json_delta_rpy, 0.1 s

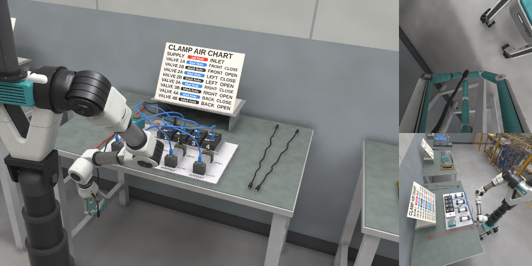R 384 -11 589, 30 -4 -95, -36 92 -15, 16, tips 0 -16 198, 12 7 197, -12 7 197. Base. Camera -934 -678 1803, 86 14 -48, 18 -98 5

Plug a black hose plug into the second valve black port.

{"arm": {"position": {"x": 0.9, "y": 0.1, "z": -2.0}, "grip": 0.07, "thumb": {"thumb_x": 0.0, "thumb_y": 1.2, "thumb_z": 0.9}, "middle": {"middle_x": -0.1, "middle_y": -0.1, "middle_z": 1.1}}}
